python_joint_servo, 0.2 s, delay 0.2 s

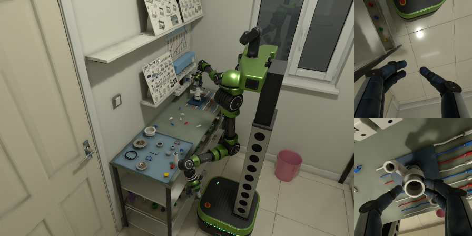R joints 43 53 43 38 -113 72, 587 -611 932, 0 0 -100, -26 -97 0, 43, tips 0 -30 145, 12 30 146, -12 29 146. L joints 58 -17 114 -40 -103 -86, 160 477 765, 0 0 -100, -94 35 0, 26, tips 0 22 146, 12 -21 146, -12 -21 146. Torso joints 607. Base. Camera -167 1356 1980, 37 -74 -56, -89 -45 0
right.servo_j([0.755, 0.931, 0.753, 0.664, -1.968, 1.255])
right.gripper.move(0.043)
right.move_thumb(0.000, -0.030, 0.145)
right.move_index(0.012, 0.030, 0.146)
right.move_middle(-0.012, 0.029, 0.146)
left.servo_j([1.012, -0.289, 1.996, -0.706, -1.804, -1.502])
left.gripper.move(0.026)
left.move_thumb(0.000, 0.022, 0.146)
left.move_index(0.012, -0.021, 0.146)
left.move_middle(-0.012, -0.021, 0.146)
torso.move(0.607)
base.move(0.000, 0.000, 0.000)

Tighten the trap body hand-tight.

right.servo_j([0.755, 0.928, 0.759, 0.668, -1.963, 1.271])
right.gripper.move(0.037)
right.move_thumb(0.000, -0.027, 0.145)
right.move_index(0.012, 0.026, 0.146)
right.move_middle(-0.012, 0.025, 0.146)
